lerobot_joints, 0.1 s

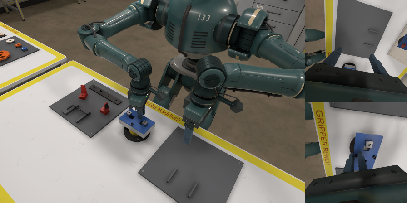R joints 80 17 -89 100 -99 90 -26, 402 -5 879, -1 0 -100, 94 33 -1, 13. L joints 96 53 -88 110 -84 95 -33, 429 225 982, 1 0 -100, 100 0 1, 85. Torso joints 364. Base. Camera 825 345 1459, -60 -42 -68, -59 80 3
{"right_j1.pos": 80.4, "right_j2.pos": 16.9, "right_j3.pos": -88.6, "right_j4.pos": 100.2, "right_j5.pos": -98.9, "right_j6.pos": 90.3, "right_j7.pos": -26.2, "right_grip.pos": 12, "left_j1.pos": 96.4, "left_j2.pos": 53.4, "left_j3.pos": -88.5, "left_j4.pos": 110.3, "left_j5.pos": -84.4, "left_j6.pos": 94.8, "left_j7.pos": -32.6, "left_grip.pos": 77, "t1.pos": 364.2, "forward.pos": 0.0, "left.pos": 0.0, "turn_left.pos": 0.0}

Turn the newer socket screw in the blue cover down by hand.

{"right_j1.pos": 80.4, "right_j2.pos": 16.8, "right_j3.pos": -88.6, "right_j4.pos": 100.2, "right_j5.pos": -98.9, "right_j6.pos": 90.3, "right_j7.pos": -26.2, "right_grip.pos": 9, "left_j1.pos": 96.4, "left_j2.pos": 53.4, "left_j3.pos": -88.5, "left_j4.pos": 110.3, "left_j5.pos": -84.4, "left_j6.pos": 94.8, "left_j7.pos": -32.6, "left_grip.pos": 77, "t1.pos": 364.2, "forward.pos": 0.0, "left.pos": 0.0, "turn_left.pos": 0.0}
